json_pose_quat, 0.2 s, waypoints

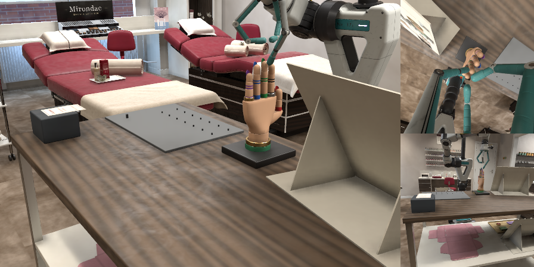R 525 58 1110, 0 1 -100, -6 -100 -1, 8, tips 0 0 199, 13 8 146, -14 8 146. Base. Camera 1302 761 1285, -59 -74 -33, -78 63 -2
{"arm": {"position": [0.525, 0.058, 1.110], "rotation": [0.003, -0.999, 0.032, 0.001], "gripper": 0.008, "thumb": [0.000, 0.000, 0.199], "index": [0.013, 0.008, 0.146], "middle": [-0.014, 0.008, 0.146]}, "base": [0.000, 0.000, 0.000]}

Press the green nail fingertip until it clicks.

{"arm": {"position": [0.525, 0.052, 1.120], "gripper": 0.009}}
